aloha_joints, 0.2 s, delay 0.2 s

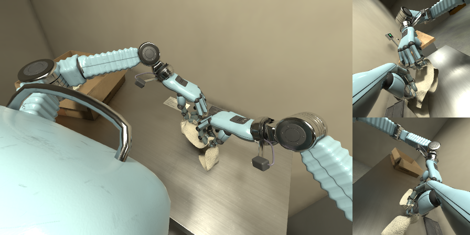R joints 78 71 -47 112 110 -58 -14, 490 -42 1062, 0 1 -100, 32 95 1, 0, tips 17 82 125, 24 98 126, 7 100 127, -11 97 123, -27 100 106. L joints 89 68 -62 91 126 -61 -38, 551 64 1062, -1 0 -100, -22 98 1, 0, tips 17 -82 124, 25 -97 126, 7 -100 126, -11 -96 123, -27 -98 106. Torso joints 330. Camera 135 -91 1462, 66 33 -68, 51 -85 9
[1.551, 1.184, -1.074, 1.589, 2.197, -1.067, -0.670, 0.00, 0.017, -0.082, 0.124, 0.025, -0.097, 0.126, 0.007, -0.100, 0.126, -0.011, -0.096, 0.123, -0.027, -0.098, 0.106, 1.364, 1.243, -0.813, 1.951, 1.917, -1.010, -0.236, 0.00, 0.017, 0.082, 0.125, 0.024, 0.098, 0.126, 0.007, 0.100, 0.127, -0.011, 0.097, 0.123, -0.027, 0.100, 0.106, 0.330]

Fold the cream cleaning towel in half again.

[1.684, 1.058, -1.073, 1.367, 2.172, -1.163, -0.625, 0.00, 0.017, -0.083, 0.124, 0.024, -0.096, 0.126, 0.007, -0.099, 0.126, -0.011, -0.096, 0.123, -0.027, -0.099, 0.106, 1.483, 1.169, -0.797, 1.635, 2.032, -1.202, -0.426, 0.00, 0.017, 0.084, 0.124, 0.024, 0.097, 0.126, 0.007, 0.100, 0.127, -0.011, 0.098, 0.123, -0.027, 0.101, 0.106, 0.329]
